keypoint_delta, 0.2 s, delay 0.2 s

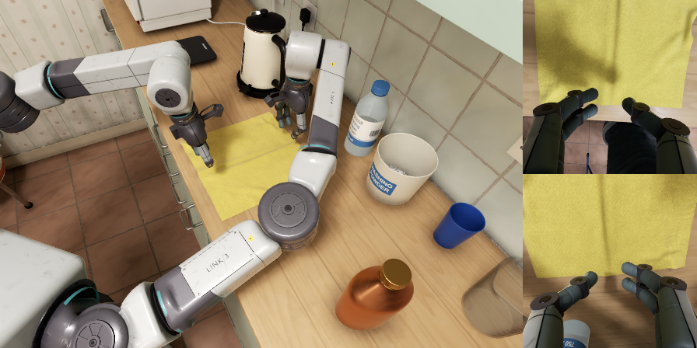R 99 630 655, -1 100 2, -46 -2 89, 31, tips 0 -25 145, 12 23 147, -12 23 147. L -120 622 541, 17 98 11, 47 1 -88, 31, tips 0 25 145, 12 -23 147, -12 -23 146. Camera 700, 3 79 62, 100 -3 0

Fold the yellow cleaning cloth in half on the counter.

R503541500500501499495499507t500500500i500500500m500501500 L520544507461506489465505481t500501500i500500500m500500501
